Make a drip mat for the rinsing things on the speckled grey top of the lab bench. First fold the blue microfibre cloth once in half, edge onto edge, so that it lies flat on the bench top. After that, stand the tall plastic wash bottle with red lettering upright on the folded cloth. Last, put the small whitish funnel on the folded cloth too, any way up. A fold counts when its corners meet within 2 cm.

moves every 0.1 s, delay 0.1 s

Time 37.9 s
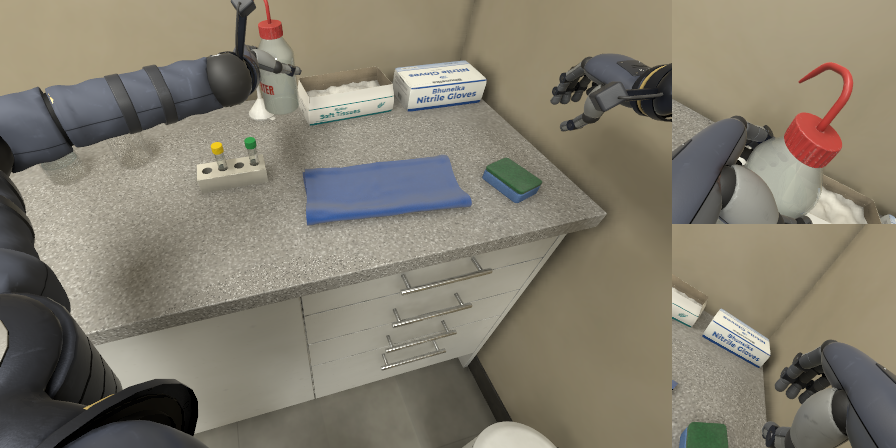C548 R593576379497588547494453588033t515523624i521570625m504570625r488571621l472573609e616554258 L476577423564541565571500430059t515494624i520422625m504418625r487415621l473418609e401557324

L549504476500512500500t499471497m501511498r500505500l501502500
L549504476500511500500
L549506476500511500500
L549506477500511500500
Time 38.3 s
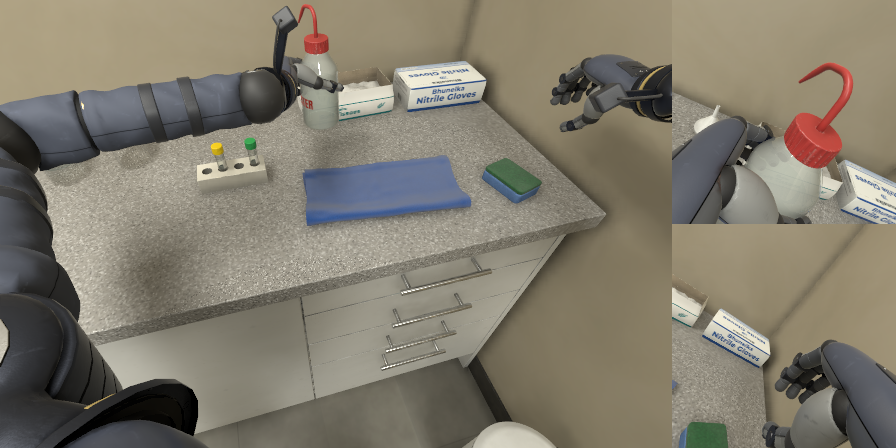C548 R593577379497588547494453588033t515523624i521570625m504570625r488571621l472573609e616555258 L498580412574541553558500419059t515494624i520422625m504418625r487415622l473418609e407558329

L549507477499511500500e522504513
L549506477500511500500e523501513
L549507477500511500500
L546510478500510500500
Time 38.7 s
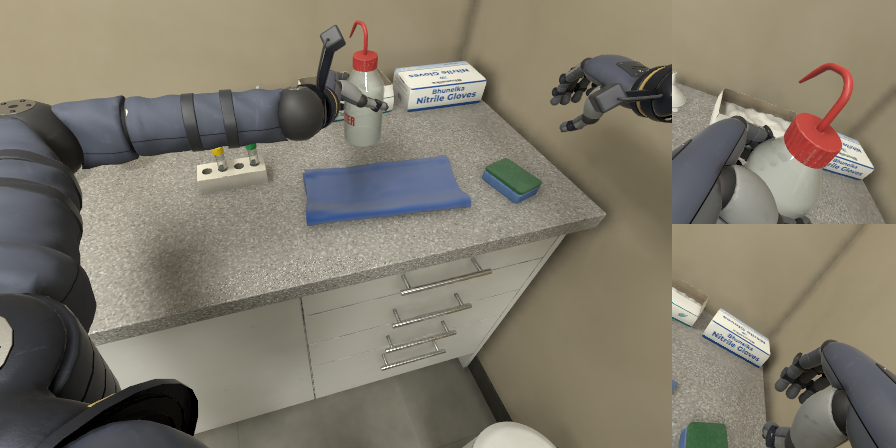C548 R593577379497588547494453588033t515523624i521570625m504570625r488571621l472573609e616555258 L519583402582541540544500410059t515494624i520422625m504418625r487415622l473417609e416561334

L542514479500509500500
L536520482500508500500
L530524485500506500500e521526503
L521524489e515530499
